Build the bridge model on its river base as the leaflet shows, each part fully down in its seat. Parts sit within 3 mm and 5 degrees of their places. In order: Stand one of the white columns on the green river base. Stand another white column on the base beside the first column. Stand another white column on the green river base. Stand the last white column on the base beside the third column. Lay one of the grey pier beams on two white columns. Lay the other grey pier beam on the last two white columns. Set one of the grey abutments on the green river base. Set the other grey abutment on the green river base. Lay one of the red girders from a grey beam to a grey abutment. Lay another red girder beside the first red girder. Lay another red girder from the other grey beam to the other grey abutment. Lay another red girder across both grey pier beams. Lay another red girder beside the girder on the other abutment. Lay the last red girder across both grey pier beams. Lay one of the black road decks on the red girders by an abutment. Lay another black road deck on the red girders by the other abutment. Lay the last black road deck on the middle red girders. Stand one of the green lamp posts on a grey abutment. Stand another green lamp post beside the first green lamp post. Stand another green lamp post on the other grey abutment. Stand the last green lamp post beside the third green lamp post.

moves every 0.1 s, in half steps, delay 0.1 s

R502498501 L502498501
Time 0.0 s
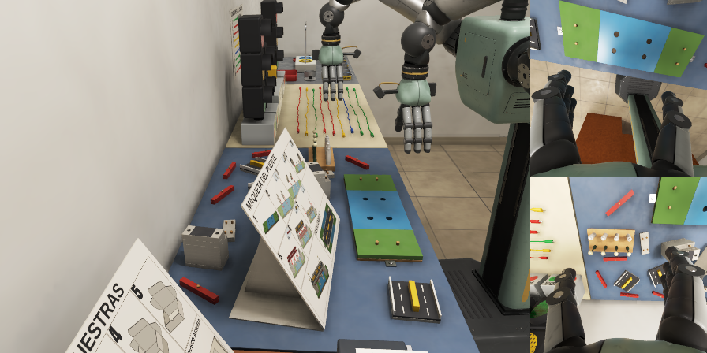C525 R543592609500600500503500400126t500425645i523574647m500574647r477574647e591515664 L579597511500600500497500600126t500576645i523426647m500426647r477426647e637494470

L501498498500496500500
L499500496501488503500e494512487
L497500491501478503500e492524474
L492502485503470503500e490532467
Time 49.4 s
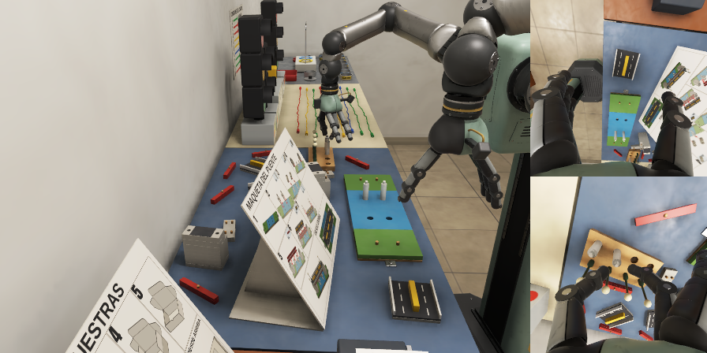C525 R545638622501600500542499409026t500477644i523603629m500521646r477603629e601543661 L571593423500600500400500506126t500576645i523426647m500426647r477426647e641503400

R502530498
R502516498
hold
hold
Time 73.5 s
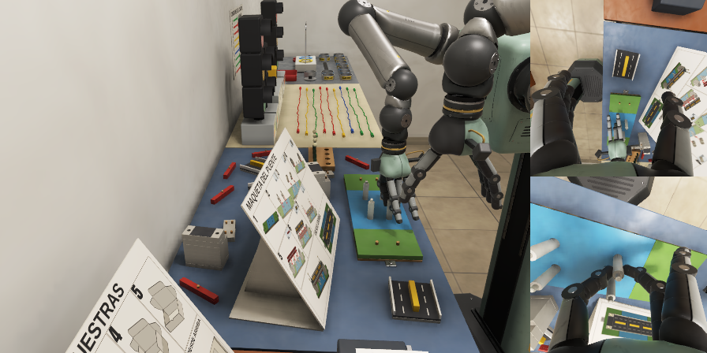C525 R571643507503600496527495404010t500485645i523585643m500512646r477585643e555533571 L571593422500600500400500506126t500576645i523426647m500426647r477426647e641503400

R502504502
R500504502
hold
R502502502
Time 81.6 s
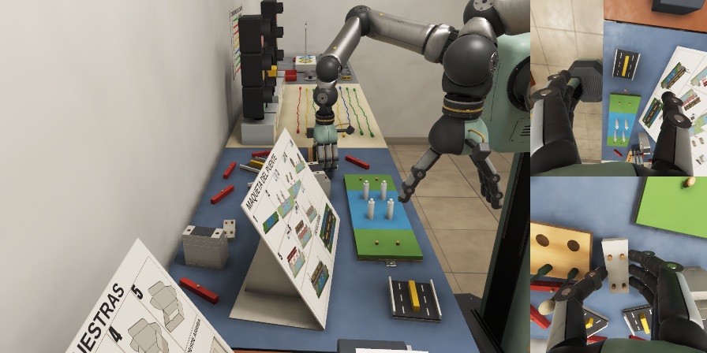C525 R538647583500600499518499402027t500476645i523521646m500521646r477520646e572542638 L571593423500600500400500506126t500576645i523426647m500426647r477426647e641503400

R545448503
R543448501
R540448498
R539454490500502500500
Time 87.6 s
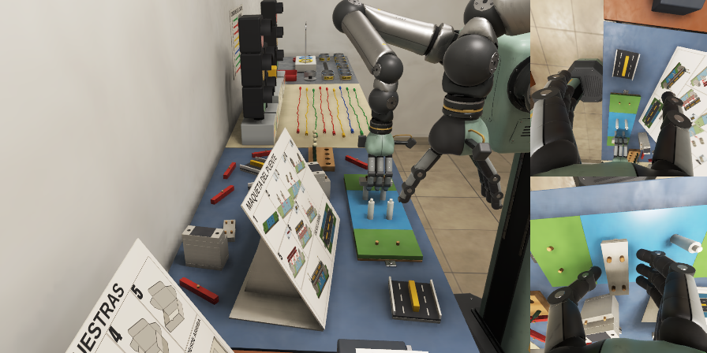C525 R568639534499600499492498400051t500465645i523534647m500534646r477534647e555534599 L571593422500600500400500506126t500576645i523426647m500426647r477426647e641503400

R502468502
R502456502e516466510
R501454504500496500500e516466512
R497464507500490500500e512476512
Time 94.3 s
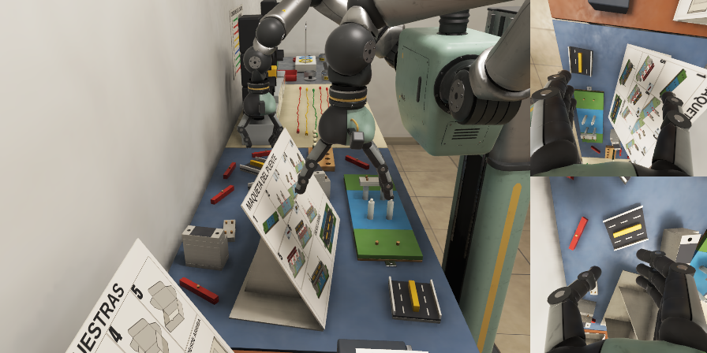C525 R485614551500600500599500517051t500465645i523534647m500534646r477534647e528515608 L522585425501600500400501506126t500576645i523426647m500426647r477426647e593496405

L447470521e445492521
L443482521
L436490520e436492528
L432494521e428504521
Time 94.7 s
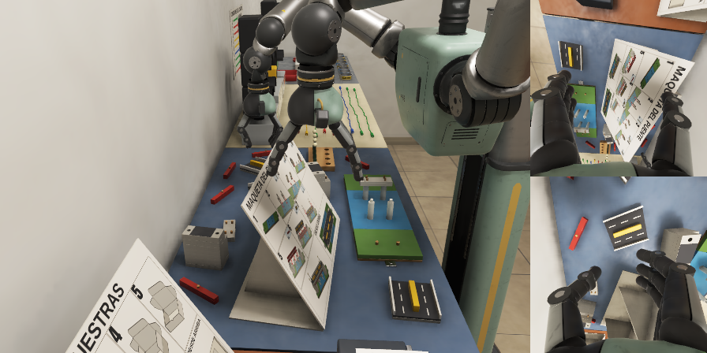C525 R485614551500600500599500517051t500465645i523534647m500534646r477534647e528515609 L511580428501600500400501506126t500576645i523426647m500426647r477426647e584495409

L432498521e431508523
L434500521e436504530
L434498521e436506532
L434496521e432518529
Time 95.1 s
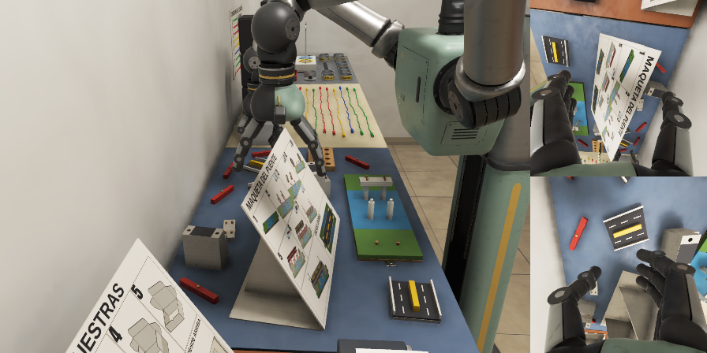C525 R485614551500600500599500517051t500465645i523534647m500534646r477534647e528514609 L495579432501600500400501506126t500576645i523426647m500426647r477426647e569495415

L434496521e424536518
L434498521e418552509
L446502517500500502500e430550507
L471502509e460532504
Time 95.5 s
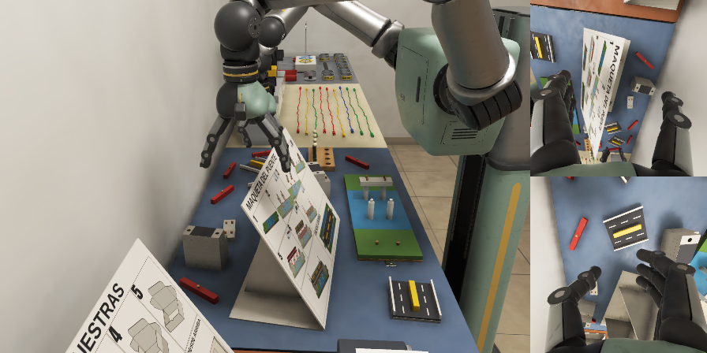C525 R485614552500600500599500517051t500465645i523534647m500534646r477534647e528514609 L478579437501600500400501506126t500576645i523426647m500426647r477426647e550505420

hold
hold
hold
hold
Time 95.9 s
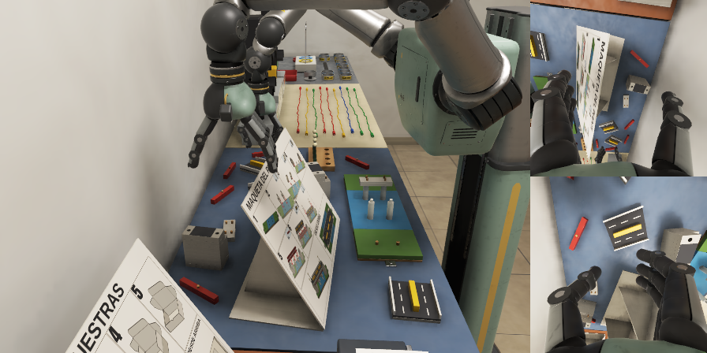C525 R486614551500600500599500517051t500465645i523534647m500534646r477534647e528514609 L476579438500600500400500506126t500576645i523426647m500426647r477426647e549506419

L500500502
hold
Rt500503500i500497500m500497500r500497500
Rt500504500i500498500m500498500r500498500
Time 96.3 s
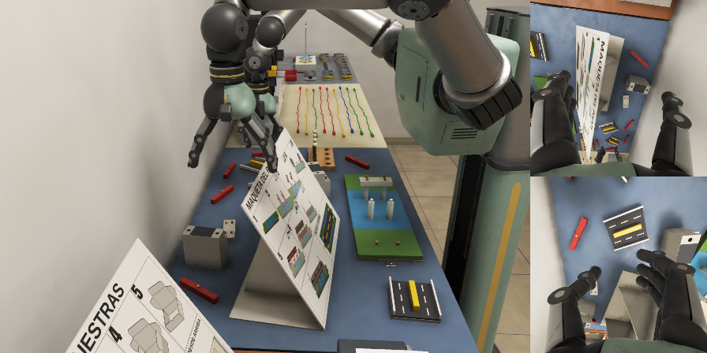C525 R485614552500600500599500517051t500465645i523534647m500534646r477534647e528514609 L476579438500600500400500506126t500576645i523426647m500426647r477426647e549506420

Rt500501500i500499500m500499500
Rt500502500i500499500m500499500r500499500
R497502496t500501500i500499500m500499500r500499500
R490504485500502500500
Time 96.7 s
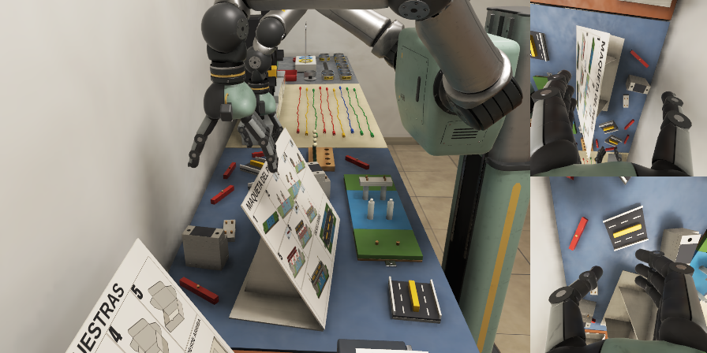C525 R485614552500600500599500517048t500467645i523532647m500532646r477532647e528514609 L476579438500600500400500506126t500576645i523426647m500426647r477426647e549506420

R481508473500504500500i500499500r500499500
R471512460500504500500
R466516455500504500500
R466516453500506500500
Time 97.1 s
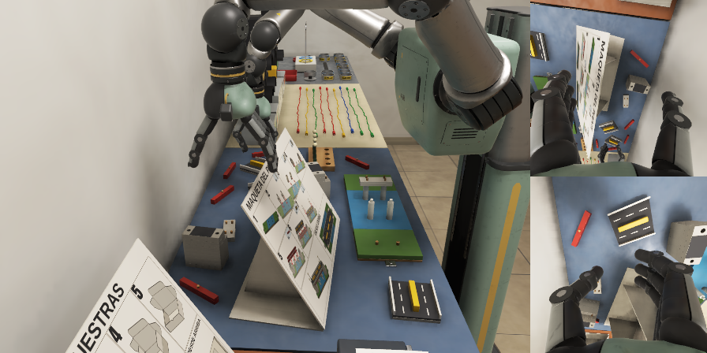C525 R480616544501600500599499514046t500468645i523531647m500532646r477531647e523518599 L476579438500600500400500506126t500576645i523426647m500426647r477426647e549506420

R468516454500506502500
R466516455500506502500
R466518455500506500500
R470520454500504500500
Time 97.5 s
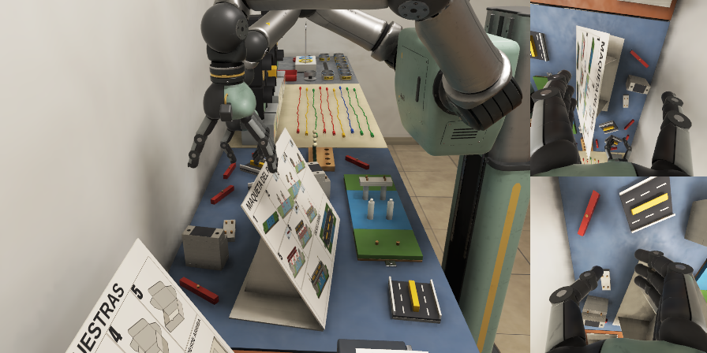C525 R473620535501600501599499510046t500468645i523531647m500532646r477531647e519521589 L476579438500600500400500506126t500576645i523426647m500426647r477426647e549506420

R476524453500504502500
R480528453498504502500
R487532456
R493536457500502502500
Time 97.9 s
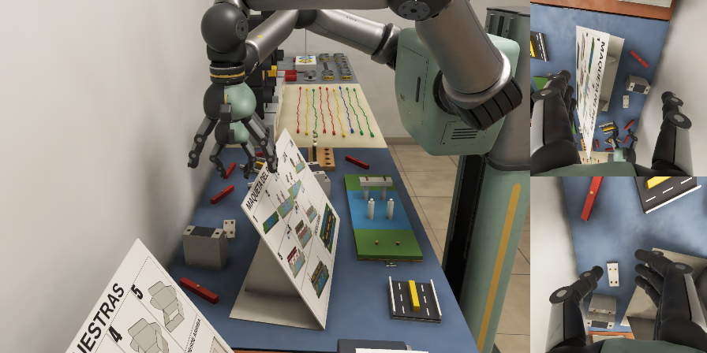C525 R467625524501600501600499507046t500468645i523531647m500532646r477531647e516527576 L476579438500600500400500506126t500576645i523426647m500426647r477426647e549506420

R495540456500502502500
R495540456
R495540456498502500500
R497538456
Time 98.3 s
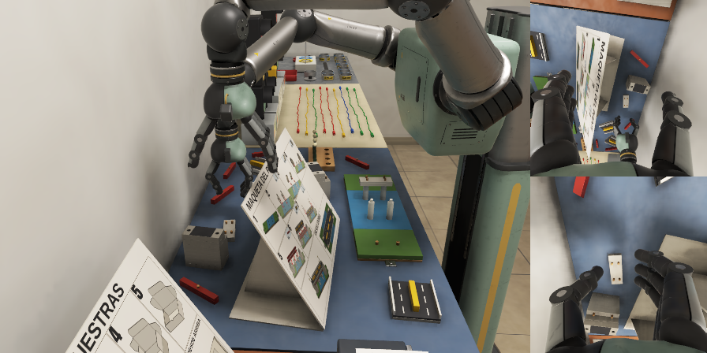C525 R465634514501600501600499506046t500468645i523531647m500532646r477531647e515535565 L476579438500600500400500506126t500576645i523426647m500426647r477426647e549506420

R497536458500502502500
R496530464500502502500
R498524474
R499516482
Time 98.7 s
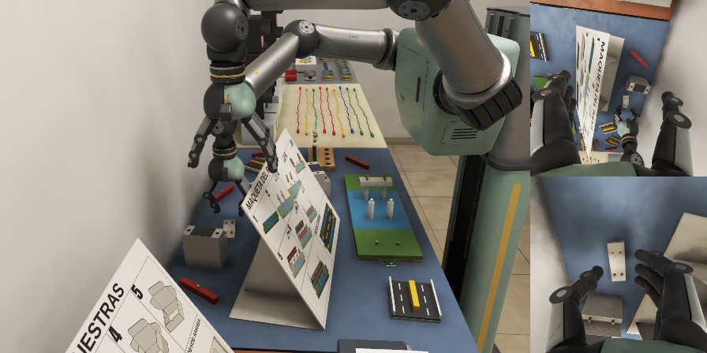C525 R464643504501600501600499504046t500468645i523531647m500532646r477531647e516544554 L476579438500600500400500506126t500576645i523426647m500426647r477426647e549506420

R500510490
hold
hold
hold
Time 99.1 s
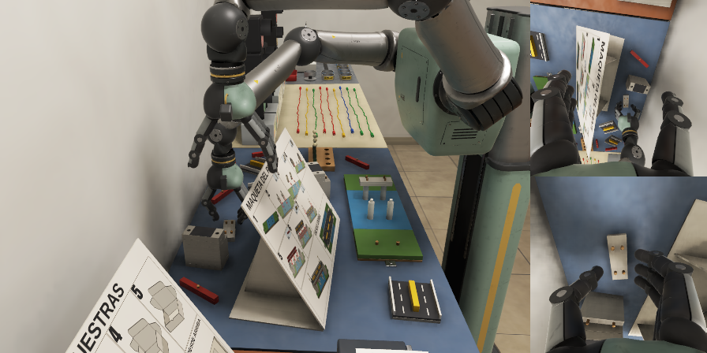C525 R463645501500600501600500504046t500468645i523531647m500532646r477531647e517547551 L476579438500600500400500506126t500576645i523426647m500426647r477426647e549506420

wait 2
R505504503
R505510503
R504516501e499530492
R502522502500502500500
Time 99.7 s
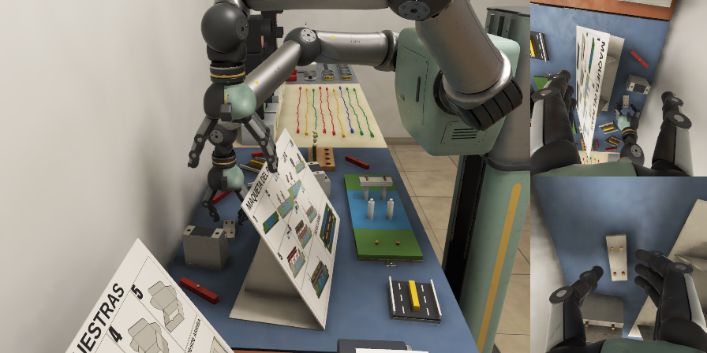C525 R464647501500600500600500504046t500468645i523531647m500532646r477531647e517548551 L476579438500600500400500506126t500576645i523426647m500426647r477426647e549506420

R505524503
R504522501
R502520502
R502516502
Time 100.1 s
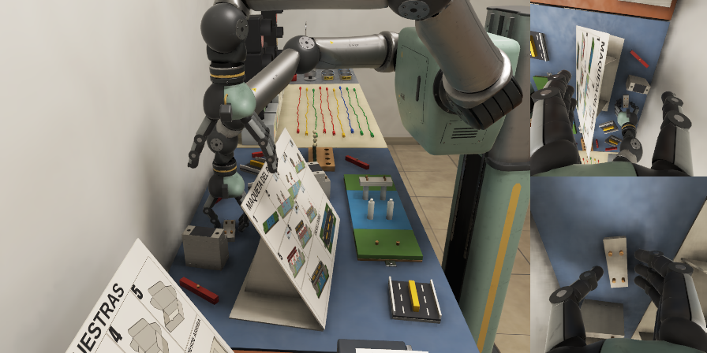C525 R464652501501600501600499503046t500468645i523531647m500532646r477531647e516553550 L476579438500600500400500506126t500576645i523426647m500426647r477426647e549505419

R504512501
R505508503
R503502504
hold
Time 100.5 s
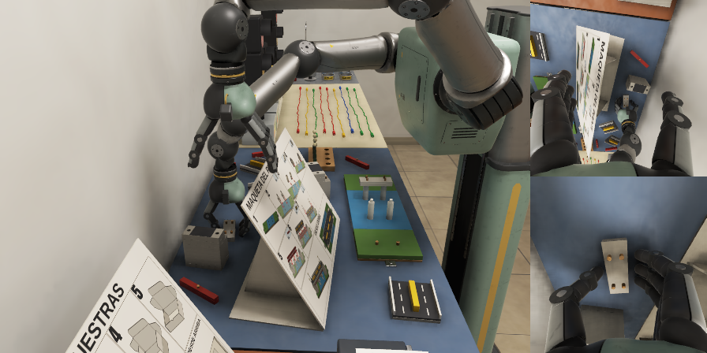C525 R464655501501600500600499503046t500468645i523531647m500532646r477531647e516555550 L476579438500600500400500506126t500576645i523426647m500426647r477426647e549505419

hold
Rt500502500i500498500m500499500r500498500
Rt500505500i500495500m500495500r500495500
hold
Rt500505500i500495500r500495500
Rt500505500i500495500m500495500r500495500
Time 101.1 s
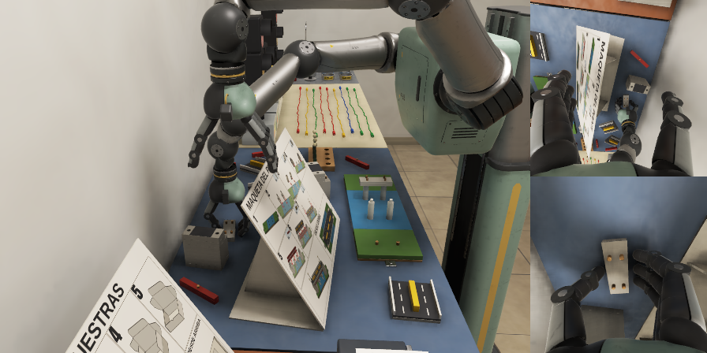C525 R464655501501600500600499503039t500471645i523527647m500528646r477528647e516555550 L476579438500600500400500506126t500576645i523426647m500426647r477426647e549505419

Rt500505500i500495500r500495500
Rt500505500i500495500m500496500r500495500
Rt500505500i500495500m500496500r500495500
Rt500503500i500495500m500496500r500495500
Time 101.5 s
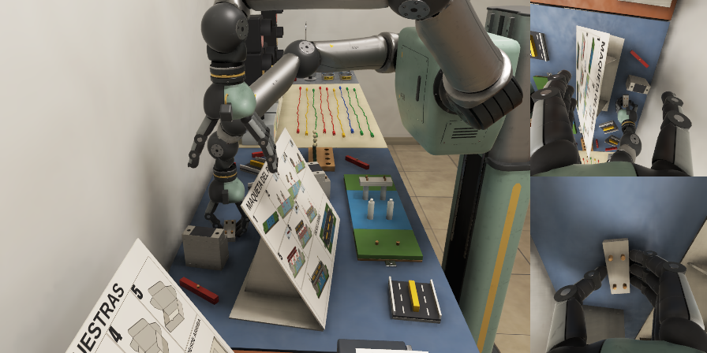C525 R464655501500600500600500503032t500475645i523523647m500524646r477524647e516555550 L476579438500600500400500506126t500576645i523426647m500426647r477426647e549505419

Rt500501500i500500499m500496501r500499500
Rt500503499i500499499m500501500
Rt500508498i500497499m500498499r500497499
R504496501t500513496i500494499m500496498r500494498
R504488501t500515495i500492498m500493498r500492498 L504498501
R503480504 L516498497e510498498
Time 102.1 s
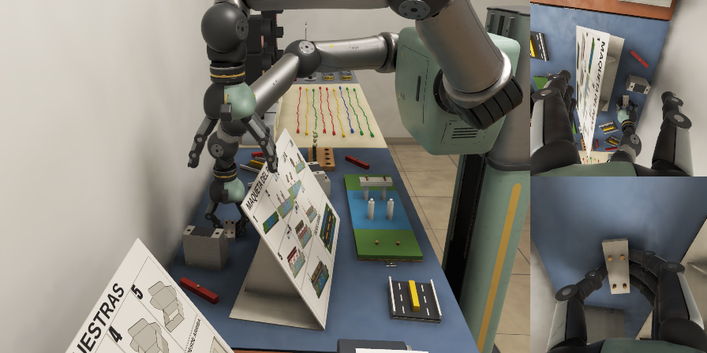C525 R464655501500600501600500503028t500476645i523522647m500522646r477522647e516555550 L476579438500600500400500506126t500576645i523426647m500426647r477426647e549505419

R503476504i500492498r500492498 L532498495e525490492
R505470505 L547496490e542482483
R504464512 L559494487e551476480
R504458524 L565496486e555478477
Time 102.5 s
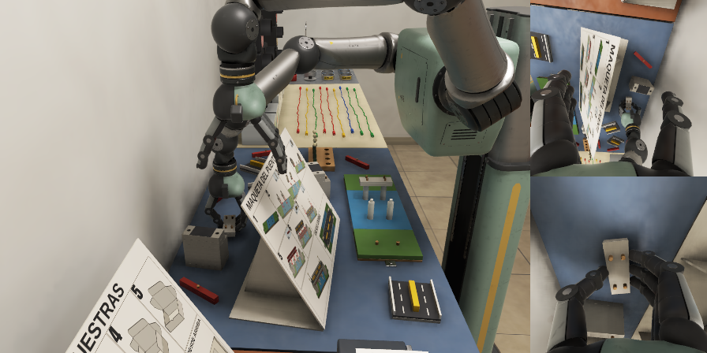C525 R464650501500600500600500503027t500477645i523521647m500522646r477522647e516552551 L482579436500600500400500506126t500576645i523426647m500426647r477426647e555503417

R503452534 L565498486e555484477
R507452543500502500500 L565498486e553488479
R510456549500504500500 L565498486e551494478
R511458555500506500500 L565496486e554492481
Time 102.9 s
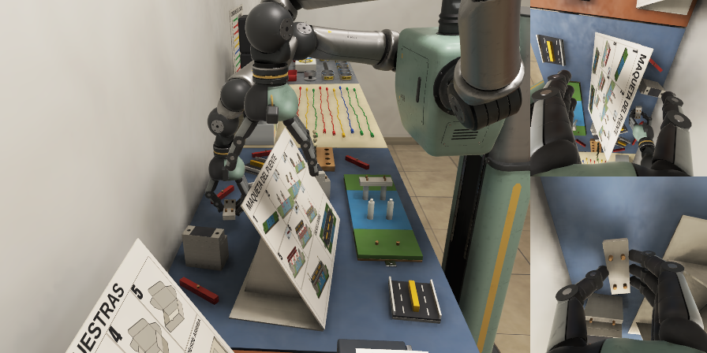C525 R465641508500600501600500503027t500477645i523521647m500522646r477522647e514544560 L495579432500600500400500506126t500576645i523426647m500426647r477426647e569499411

R513462555 L562496484e552492484
R513462557500504498500 L562498484e550496484
R511462557500506498500 L563498486500502498500e553494490
R511464559 L562500484e553500488
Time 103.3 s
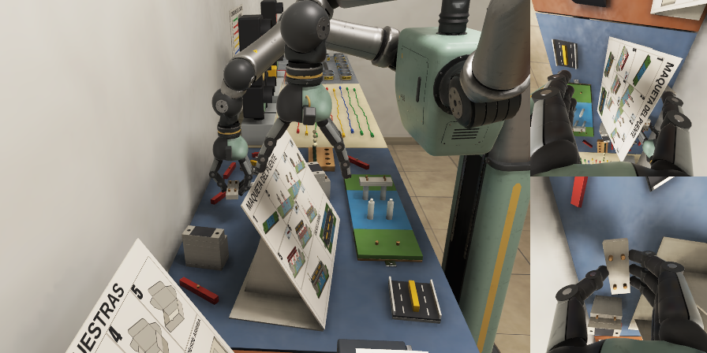C525 R467631521500600500600500499027t500477645i523521647m500522646r477522647e514534577 L511579428500600500400500506126t500576645i523426647m500426647r477426647e586498406

R513462559500504500500 L562502482e553500490
R515462556500504500500 L562506480e556500493
R517464554500506500500 L562506480e553504492
R522468549500510500500 L554504483e548502496
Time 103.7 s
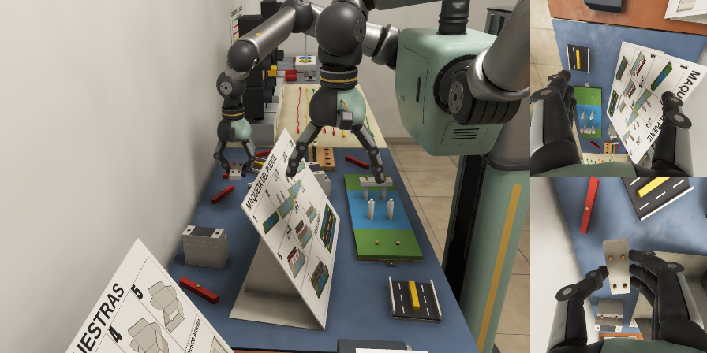C525 R469624532500600500600500496027t500477645i523521647m500522646r477522647e516530587 L523580424500600500400500507126t500576645i523426647m500426647r477426647e596498403

R531474544500514498500e517474542 L544504487e541496506
R544482537500522498500e517478544 L533502491e529496505
R555488530500530500500 L523500494
R561494525500532500500e515492544 L514500498
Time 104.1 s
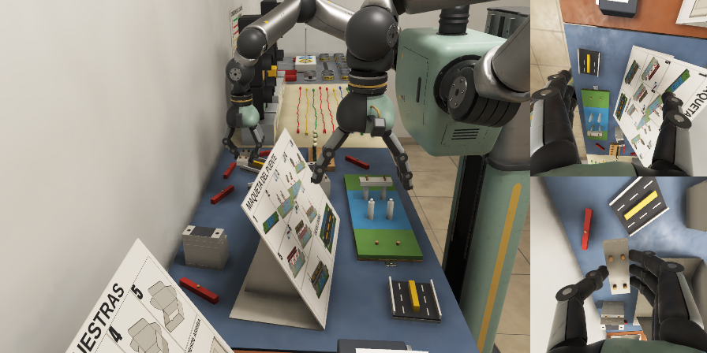C525 R477618542500600500598500481027t500477645i523521647m500522646r477522647e520524601 L533581421500600500400500507126t500576645i523426647m500426647r477426647e607499403

R563494524500534500500e520482537
R565494524502534498500e520484537
R565494524500534498500e516494538
R565494524500534500500
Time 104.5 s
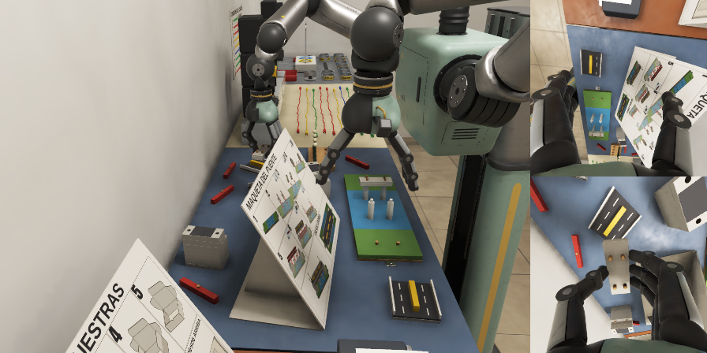C525 R489617547500600500592500460027t500477645i523521647m500522646r477522647e524521608 L534582420500600500400500507126t500576645i523426647m500426647r477426647e607499403

R562496523500534500500
R556496519500530498500
R550496518500524498500e518490522
R536496512500518500500e518480511
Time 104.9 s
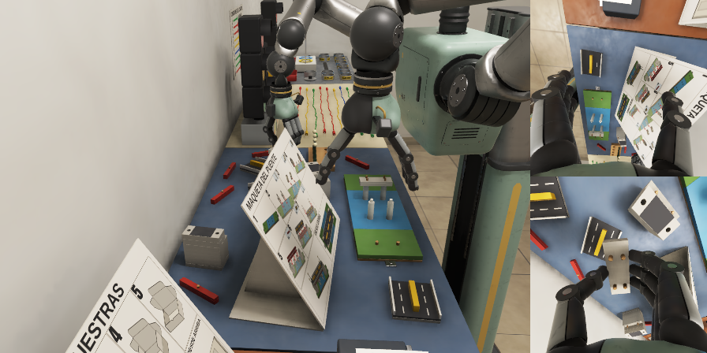C525 R503617552500600500579500438027t500477645i523521647m500522646r477522647e527522617 L534581421500600500400500507126t500576645i523426647m500426647r477426647e607499403

R524496508500512500500e513484504
R513498504e506492501
hold
R502498502500500498500
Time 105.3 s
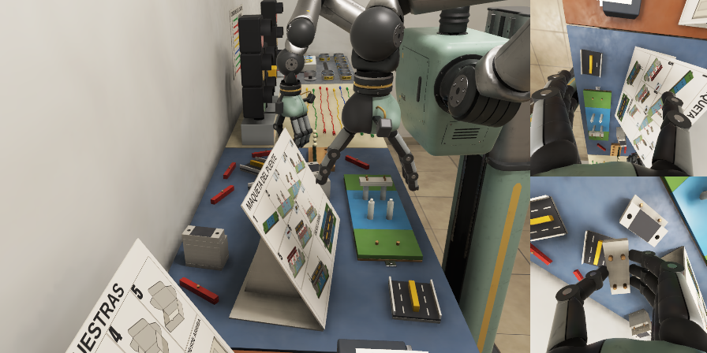C525 R508616553500600500572500431027t500477645i523521647m500522646r477522647e530518619 L534581421500600500400500507126t500576645i523426647m500426647r477426647e607499403

hold
L502498502
B499500500
B492500500
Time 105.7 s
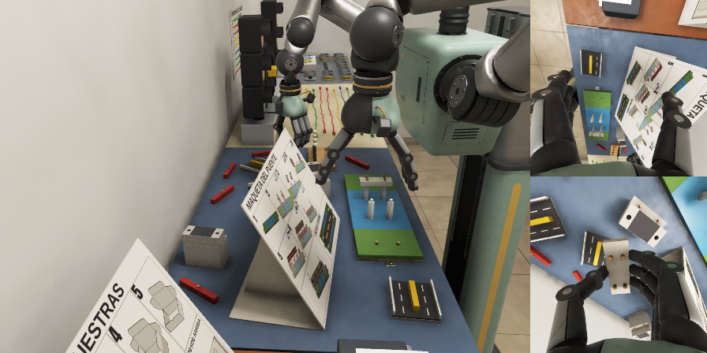C525 R508616553501600500572499431027t500477645i523521647m500522646r477522647e530518619 L534581421500600500400500507126t500576645i523426647m500426647r477426647e607499403

B478500500
B463500500
B451500500
B444500500
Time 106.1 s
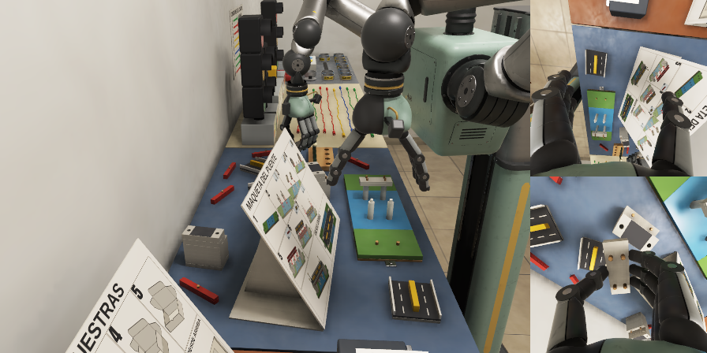C525 R519616554502600500572499431027t500477645i523521647m500522646r477522647e545518620 L544582421501600500400501507126t500576645i523426647m500426647r477426647e623499403

R502498502500500502500 B444500500
B450500500
B460500500
B473500500
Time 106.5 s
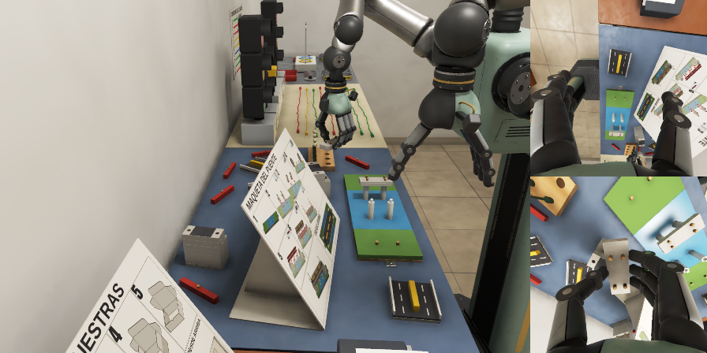C525 R542615554500600500572500431027t500477645i523521647m500522646r477522647e563518620 L568581421500600500400500507126t500576645i523426647m500426647r477426647e640499404

B488500500
hold
hold
hold
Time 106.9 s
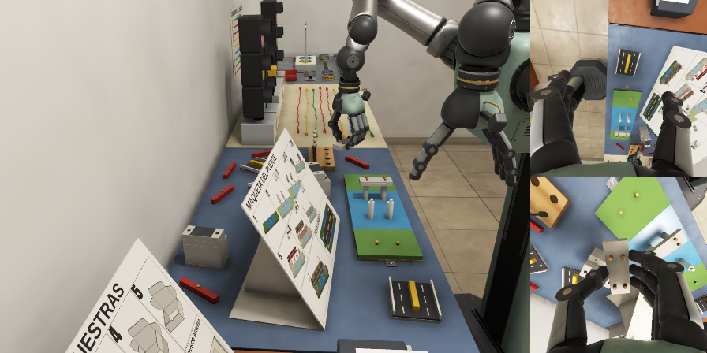C525 R548616554500600500572500431027t500477645i523521647m500522646r477522647e570518620 L574581422500600500400500507126t500576645i523426647m500426647r477426647e647499404

hold
hold
hold
hold
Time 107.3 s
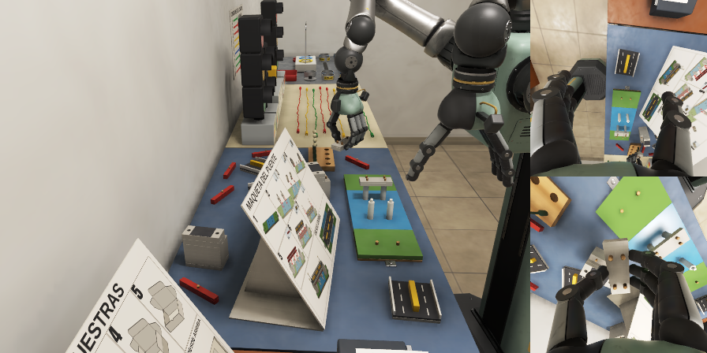C525 R548616554500600500572500431027t500477645i523521647m500522646r477522647e570518620 L574581422500600500400500507126t500576645i523426647m500426647r477426647e647499404

Rt500512496m500492498
hold
hold
hold
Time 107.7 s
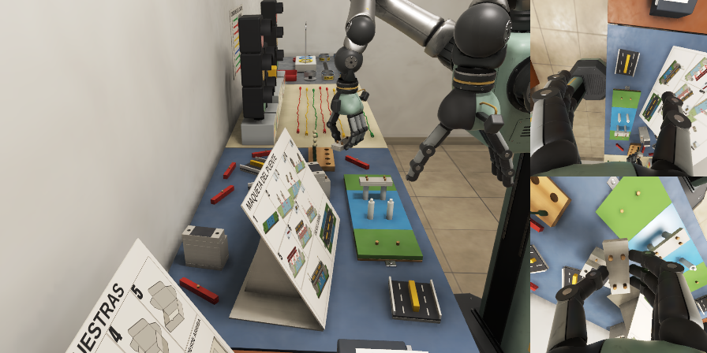C525 R548616554501600500572500431027t500477645i523521647m500522646r477522647e570518620 L573582422501600500400501507126t500576645i523426647m500426647r477426647e647499404

hold
R505500491500506500500
R511504478500516500500
R516506463500524500500
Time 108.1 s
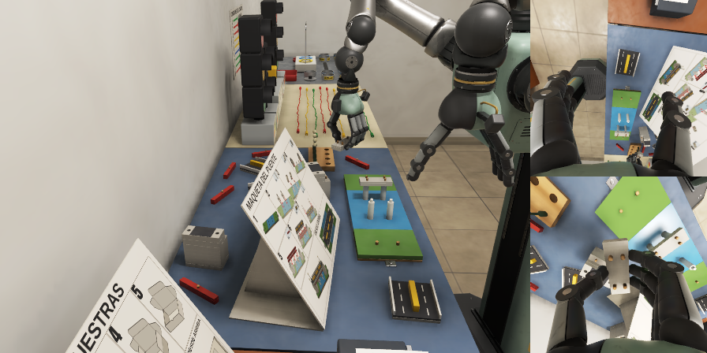C525 R548616554501600500571500430027t500477645i523521647m500521646r477522647e570518619 L574581422500600500400500507126t500576645i523426647m500426647r477426647e647499404

R521508454500530500500
R522508448500534500500
R524508448498536500500
R522508448498534500500
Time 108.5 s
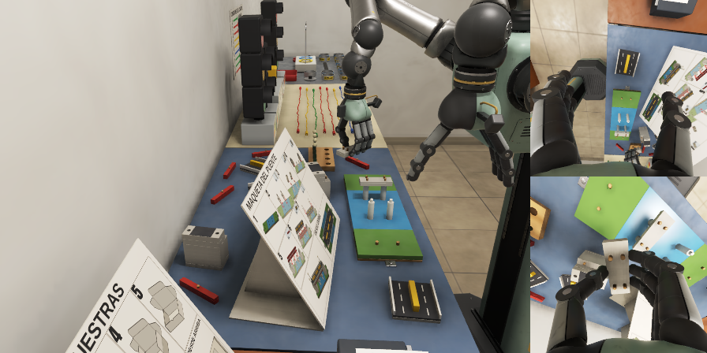C525 R552618544501600501554500416027t500477645i523521647m500521646r477522647e565519611 L573581421500600500400500507126t500576645i523426647m500426647r477426647e647499404

R522508450500534500500e482504450
R522508448500536500500e484502448
R522508450498534500500
R522510448498534500500
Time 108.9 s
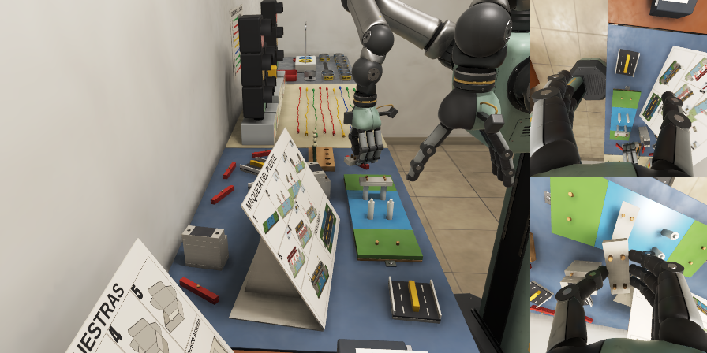C525 R557620532501600500529500404027t500477645i523521647m500521646r477522647e561521600 L573581421500600500400500507126t500576645i523426647m500426647r477426647e647499404

R522512448498534500500
R520516448498530500500
R520522448498524500500
R520528450498518500500
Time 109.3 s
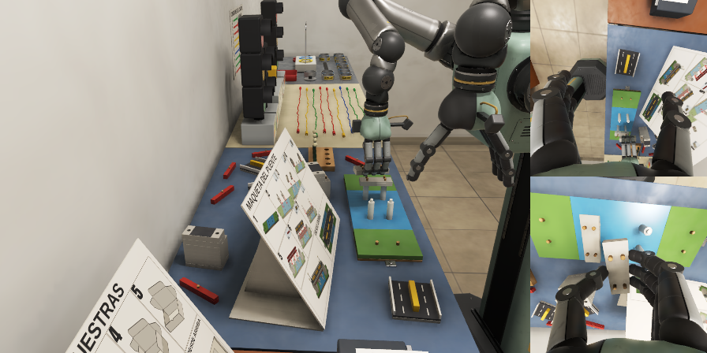C525 R561623520501600499505499400027t500477645i523521647m500521646r477522647e558524589 L573582421500600500400500507126t500576645i523426647m500426647r477426647e647499404

R519534452496514499500
R514532461496512499500e493522459
R510528474498508500500
R508524487498504500500
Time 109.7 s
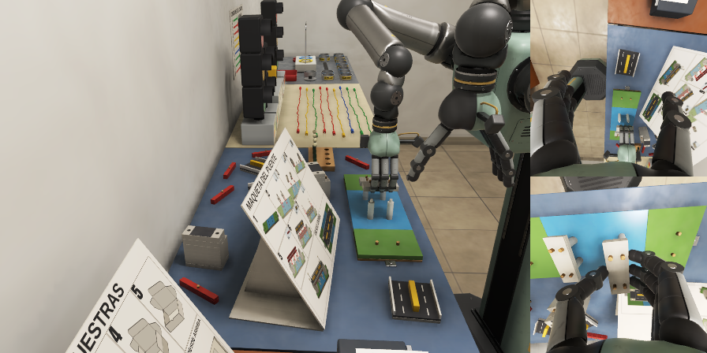C525 R565630509501600498492498400027t500477645i523521647m500521646r477522647e555529578 L573582421500600500400500507126t500576645i523426647m500426647r477426647e647499404

R506520497
R502510502
R501502504
hold
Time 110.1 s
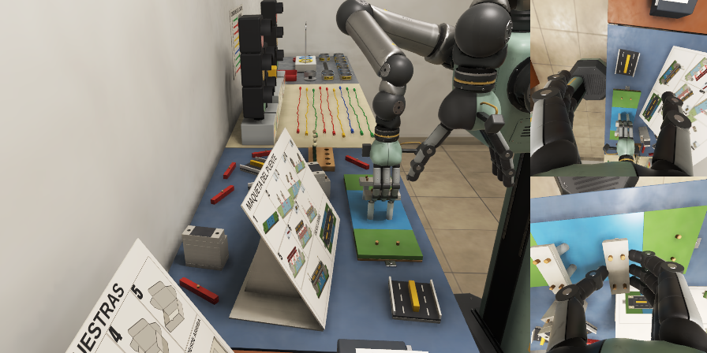C525 R566635507501600497491497400027t500477645i523521647m500521646r477522647e555532575 L573581422500600500400500507126t500576645i523426647m500426647r477426647e647499404

hold
hold
R500500502
hold
R500502502
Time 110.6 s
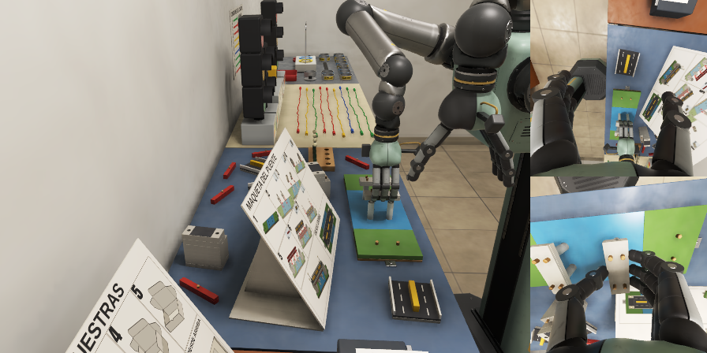C525 R566635507501600497491497400027t500477645i523521647m500521646r477522647e554532576 L574581421500600500400500507126t500576645i523426647m500426647r477426647e647499404

R502504502
R502506502
R502506502
R500504502
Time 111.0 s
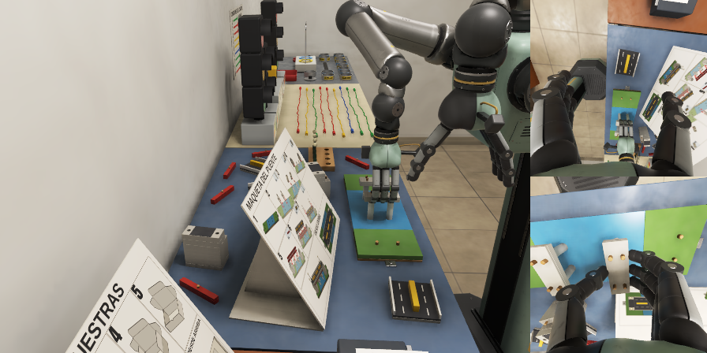C525 R566636507501600497491497400027t500477645i523521647m500521646r477522647e554533575 L573582421500600500400500507126t500576645i523426647m500426647r477426647e647499404

R500504502
R502504502
R502504502
R502504502
